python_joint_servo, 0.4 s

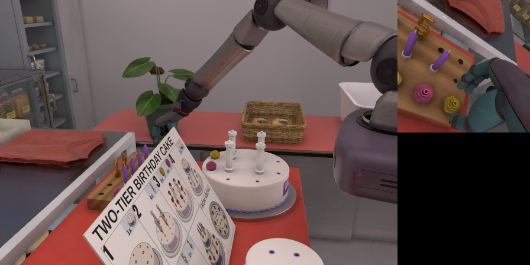R joints 30 74 12 59 28 19 -59, 718 -213 80, -1 0 -100, 99 10 -1, 39, tips 15 20 125, 24 74 126, 6 74 125, -10 41 66, -22 39 60. Torso joints 866. Base. Camera 107 727 539, 43 -83 -35, -89 -45 -2
arm.servo_j([0.520, 1.288, 0.212, 1.024, 0.485, 0.335, -1.034])
arm.gripper.move(0.039)
arm.move_thumb(0.015, 0.020, 0.125)
arm.move_index(0.024, 0.074, 0.126)
arm.move_middle(0.006, 0.074, 0.125)
arm.move_ring(-0.010, 0.041, 0.066)
arm.move_little(-0.022, 0.039, 0.060)
torso.move(0.866)
base.move(0.000, 0.000, 0.000)

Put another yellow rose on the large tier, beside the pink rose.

arm.servo_j([0.533, 1.354, 0.241, 0.989, 0.478, 0.302, -1.069])
arm.move_thumb(0.015, 0.019, 0.125)
arm.move_index(0.023, 0.074, 0.126)
arm.move_middle(0.006, 0.075, 0.125)
arm.move_little(-0.021, 0.039, 0.060)
